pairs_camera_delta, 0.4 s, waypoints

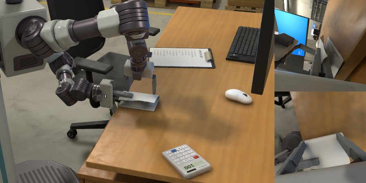R 16 -9 1773, 7 70 71, 97 12 -21, 100. L -11 25 1729, 97 14 -20, -2 87 50, 2. Camera 913, 0 -87 -50

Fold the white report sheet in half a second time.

R: position x=+1 y=+10 z=+13 | L: position x=+1 y=+12 z=+10 rotation rx=+0.2 ry=-0.6 rz=+1.0 grip=-1
